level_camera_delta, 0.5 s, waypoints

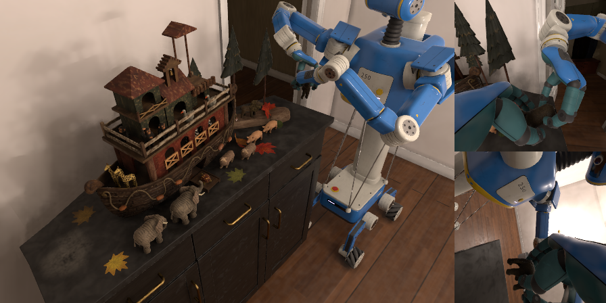R 312 664 1253, -7 84 -54, 93 -15 -35, 25, tips 14 26 124, 19 66 125, 4 65 125. L 300 663 1221, 19 82 54, 94 0 -33, 43, tips 15 -18 124, 21 -76 125, 4 -76 125. Base. Camera 816, -3 63 77, 100 4 0

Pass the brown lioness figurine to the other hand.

R500499500500501500485t503534486i500478491m500489495 L500500500500500500486t500493500i500508500m500508500
